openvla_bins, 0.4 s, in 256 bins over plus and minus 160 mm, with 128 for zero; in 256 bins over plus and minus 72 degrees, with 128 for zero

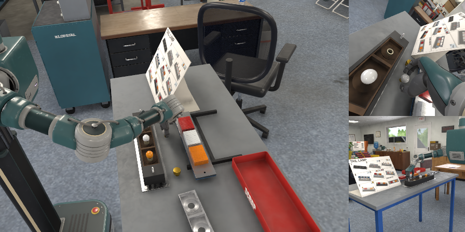R -37 63 1205, 5 79 61, -21 -59 78, 34, tips 15 23 124, 24 72 125, 7 72 125, -10 41 57, -22 41 51. Base. Camera 828, -5 -78 -62

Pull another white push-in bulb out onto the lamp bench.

128 122 123 128 128 128 113 128 129 129 128 127 128 128 127 129 128 128 131 128 127 134 128 128 128
